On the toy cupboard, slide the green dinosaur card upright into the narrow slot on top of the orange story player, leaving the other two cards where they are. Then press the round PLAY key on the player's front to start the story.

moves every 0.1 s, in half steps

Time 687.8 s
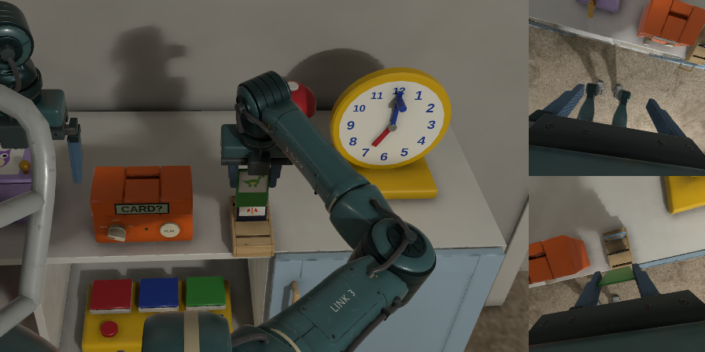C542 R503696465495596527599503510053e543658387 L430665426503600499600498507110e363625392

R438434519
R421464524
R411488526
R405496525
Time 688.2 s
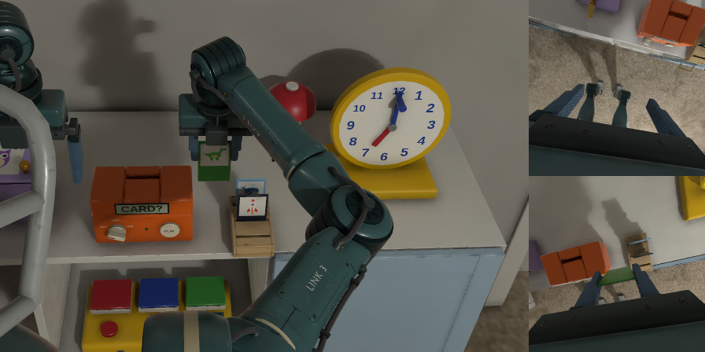C542 R486689471495596526599503510053e531654396 L430665426503600499600498507110e363625392

R403496528502498500500
R405496527
R407500527
R419508525
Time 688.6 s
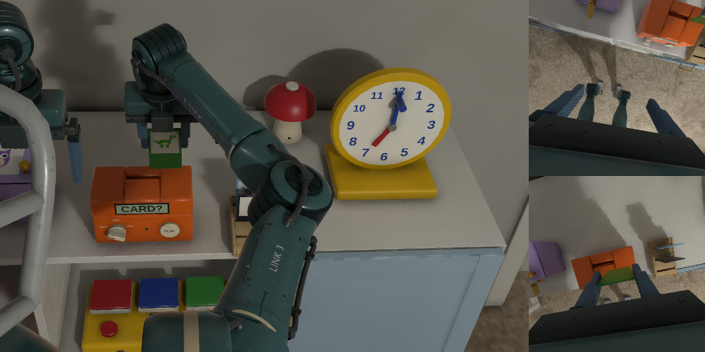C542 R465689477495596527599502511053e514652403 L430665426503600499600498507110e363625392

R433516520
R456520514
R475518509
R491512504
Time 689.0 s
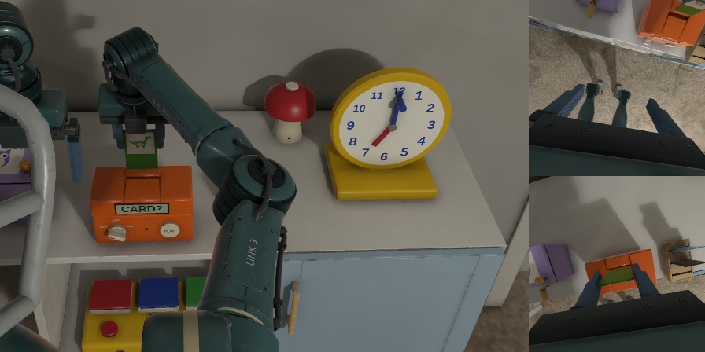C542 R457693479495596527599502511053e503652406 L430665426503600499600498507110e363625392

hold
hold
R500500500
R500502500
R502504498500498500500
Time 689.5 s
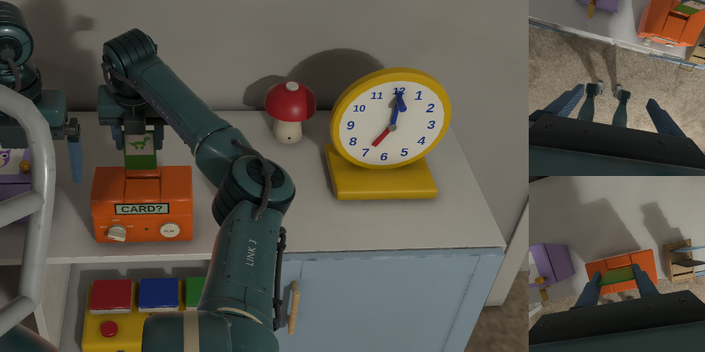C542 R457693479495596527599502511053e503652406 L430665426503600499600497507110e363625392

R506508497
R504512497
R500512498
R500512500
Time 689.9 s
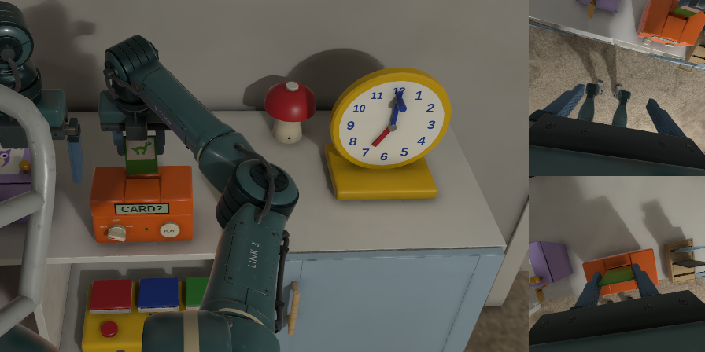C542 R457696479494596527599502512053e504653405 L430665426503600499600497507110e363625392

R502510500
R502512500
R500512500
R500512500
